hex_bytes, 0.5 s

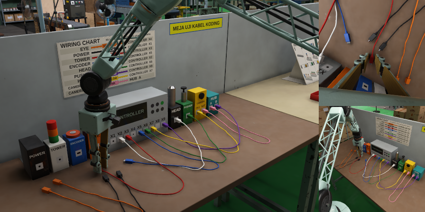R -237 657 1049, -5 100 2, -46 0 -89, 27. Base. Camera 1540, -1 37 93, 100 2 0

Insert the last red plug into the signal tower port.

7FE7FA80F800800800FFA800800800
